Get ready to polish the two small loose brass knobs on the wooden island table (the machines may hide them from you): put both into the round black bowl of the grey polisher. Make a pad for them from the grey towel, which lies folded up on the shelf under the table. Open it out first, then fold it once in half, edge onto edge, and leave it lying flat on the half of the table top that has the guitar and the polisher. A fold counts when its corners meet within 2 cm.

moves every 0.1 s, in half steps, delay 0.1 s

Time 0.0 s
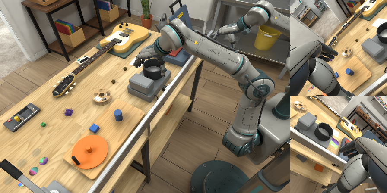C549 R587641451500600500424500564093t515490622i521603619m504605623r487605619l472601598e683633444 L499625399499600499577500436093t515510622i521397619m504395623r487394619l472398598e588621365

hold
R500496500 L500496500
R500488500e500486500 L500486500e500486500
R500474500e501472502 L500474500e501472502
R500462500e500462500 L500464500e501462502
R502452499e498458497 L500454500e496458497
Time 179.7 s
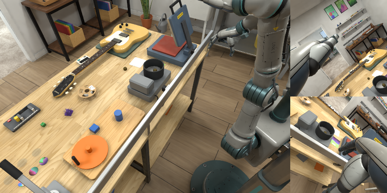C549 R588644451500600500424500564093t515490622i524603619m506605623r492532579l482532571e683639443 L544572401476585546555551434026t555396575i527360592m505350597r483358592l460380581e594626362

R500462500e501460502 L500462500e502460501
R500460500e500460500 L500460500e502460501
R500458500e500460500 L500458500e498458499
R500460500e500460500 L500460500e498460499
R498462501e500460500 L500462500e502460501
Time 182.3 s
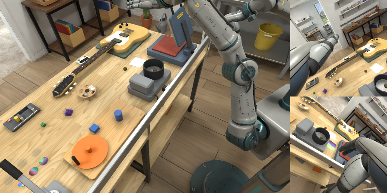C549 R587626451500600500424500564093t515490622i524603619m506605623r492532579l482532571e683619444 L494594433501594535577522440026t555397575i527360592m505350597r483358592l460380581e567614376

L368686569486486488500e424550531
L374698561485486492500e426560524
L385702549487488498500e432564523
L395702538488490502500e435566520
L410690527490492503500e441566512
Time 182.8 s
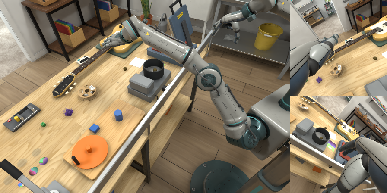C549 R587626451500600500424500564093t515490622i524603619m506605623r492532579l482532570e683619444 L461646449506597523585507448026t555397575i527360592m505350597r483358592l460380581e547631383

L419682516492494507500e444568507
L429666507493496511500e452566502
L437652500495496512500e457564496
L444634496498498513500e464562492
L452618492500498513500e469558488
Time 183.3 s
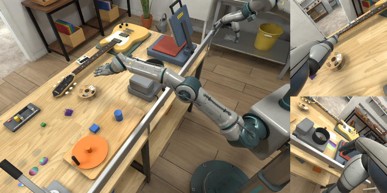C549 R587626451500600500424500564093t515490622i524603619m506605623r492532579l482532570e684619444 L442688451500599517587508451026t555397575i527360592m505350597r483358592l460380581e535646383

L459598487500498513500e473550487
L464582486502500512500e479542487
L473566485502500512500e482532489
L478550488501500510500e488528489
L483536491500500508500e493522490
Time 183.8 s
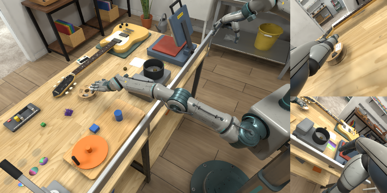C549 R587626451500600500424500564093t515490622i524603619m506605623r492532579l482532570e683619444 L430715447488598517586518452026t555397575i527360592m505350597r483358592l460380581e527661380

L489522493
L496510495
hold
hold
hold
hold
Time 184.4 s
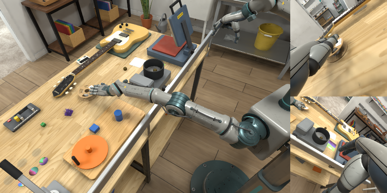C549 R587626451500600500424500564093t515490622i524603619m506605623r492532579l482532570e683619444 L428719446486598517585521452026t555397575i527360592m505350597r483358592l460380581e526663379

E497508
E489532
E479564
E469594
E464608
E465603
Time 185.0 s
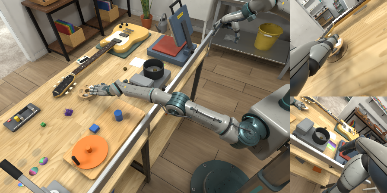C549 R587626451500600500424500564093t515490622i524603619m506605623r492532579l482532570e683619444 L428719446486598517585521452026t555397575i527360592m505350597r483358592l460380581e526663379

E473580
hold
hold
hold
hold
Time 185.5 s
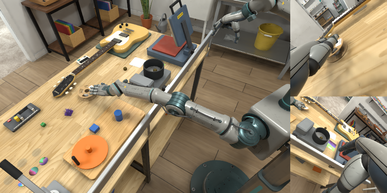C549 R587626451500600500424500564093t515490622i524603619m506605623r492532579l482532570e683619444 L428719446486598517585521452026t555397575i527360592m505350597r483358592l460380581e526663379

hold
hold
hold
L493518504502498504500
L489538508502496508500
L488546511502498508500
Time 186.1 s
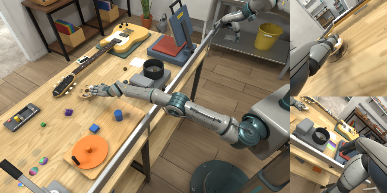C549 R588626451500600500424500564093t515490622i524603619m506605623r492532579l482532570e683619444 L427721447484597517585523453026t555396575i527360592m505350597r483358592l460380581e526664379

L490540510502498508500
L494530506504498507500
L497522504503498505500
L498518501
L498516501498500501500
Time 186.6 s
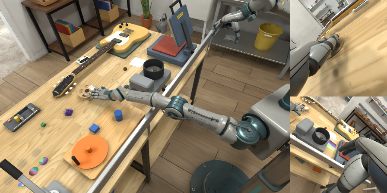C549 R588626451500600500424500564093t515490622i524603619m506605623r492532579l482532570e683619444 L425730449478596519585528455026t555397575i527360592m505350597r483358592l460380581e526672382

hold
Lm499500500
L502502499500500500500
hold
hold
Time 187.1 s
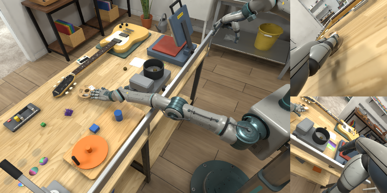C549 R588626451500600500424500564093t515490622i524603619m506605623r492532579l482532571e683619444 L425732449477596518585529455027t555396575i527360592m504349596r483358592l460380581e527674382

L505500497m500501501
L511498492499500498500
L518496488497500495500
L524496485496500493500m500502502
L529494482496500493500
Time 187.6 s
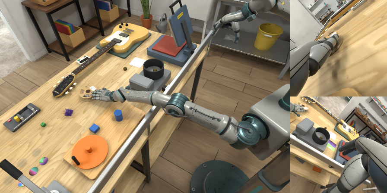C549 R587626451500600500424500564093t515490622i524603619m506605623r492532579l482532570e683619444 L429731446480596517585526454027t555396575i527360592m504349595r482357592l460380581e527664381

L534492479495500491500m500502503
L535492476494500489500m500502503
L537492475493500488500
L538490474493500488500
L539490476493500488500
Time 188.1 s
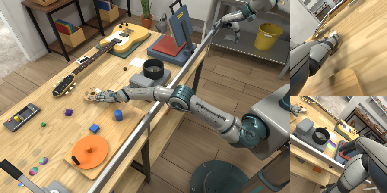C549 R588626451500600500424500564093t515490622i524603619m506605623r492532579l482532570e683619444 L437729441487598513587518453027t555397575i527360592m504349596r483358592l460380581e529652379

L538490477492500489500m500502502
L534492479492500489500
L531492481494500489500
L525492484494500489500
L520494487495500491500m500502502
